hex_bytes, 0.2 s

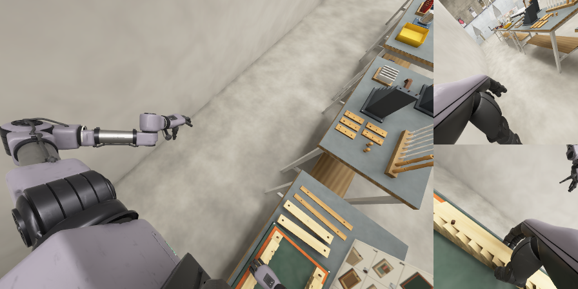R 205 927 -297, 0 100 -1, -75 0 66, 40, tips 14 19 124, 23 74 125, 5 75 125, -13 75 121, -33 69 110. L -188 695 384, 0 100 0, -67 0 -74, 96, tips 15 12 123, 26 -105 124, 5 -106 125, -16 -106 122, -40 -102 103. Base. Camera 954, 0 92 40, 100 0 0

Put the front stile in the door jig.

7F97FA8028008008009237FF79780D80084080080082680080081A8017FB814800800800800800800800000800800800800800800800800800800800800800800800800800800
